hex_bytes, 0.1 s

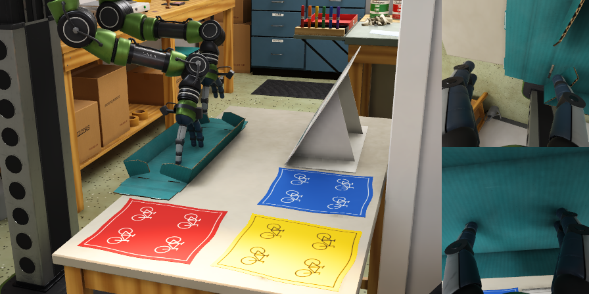R -102 605 1674, 0 100 0, 32 0 95, 126, tips 0 -75 145, 12 74 146, -12 74 147. L -38 557 1993, 7 97 22, -32 23 -92, 126, tips 0 74 146, 12 -74 147, -12 -74 147. Base. Camera 621, 0 34 94, 100 1 0

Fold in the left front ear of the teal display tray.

8008008008008008001298008008008008008008008008007D685B7FD800800800000800800800800800800800800800800800800
